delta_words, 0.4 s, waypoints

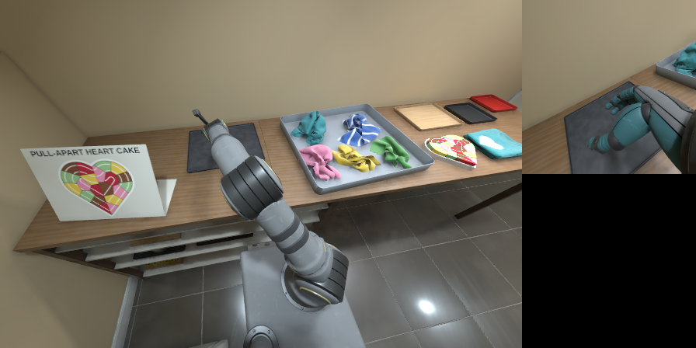R -222 460 601, -74 56 38, 56 19 81, 53, tips 13 6 105, 18 72 105, 3 72 105. Base. Head -10 52. Camera 682, 0 79 62, 100 0 0

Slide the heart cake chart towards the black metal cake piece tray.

R left 35 down 19 near 74 tipnear 19 ccw 22 tipright 5 close 1t500500500i500500500m500500500 B500500500
